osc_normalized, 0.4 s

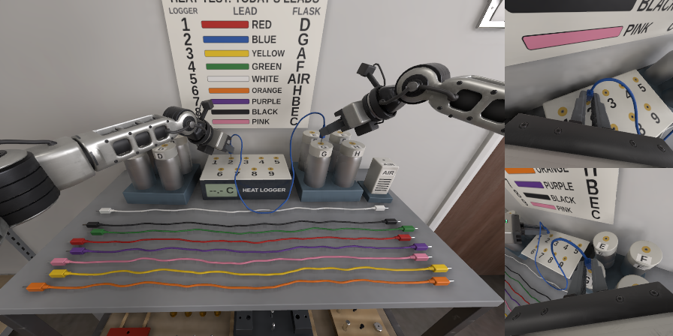R 609 -225 1015, 64 42 -64, 55 -84 0, 11. L 706 51 923, 61 -46 -64, -60 -80 0, 11. Base. Head -3 31. Camera 130 -4 1197, 85 -4 -52, -4 -100 0

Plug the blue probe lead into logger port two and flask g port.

[-0.003, 0.002, -0.124, 0.000, 0.000, 0.000, 1.00, 0.002, 0.003, -0.119, 0.000, 0.000, 0.000, 1.00, 0.000, 0.000, 0.000, 0.000, 0.000]
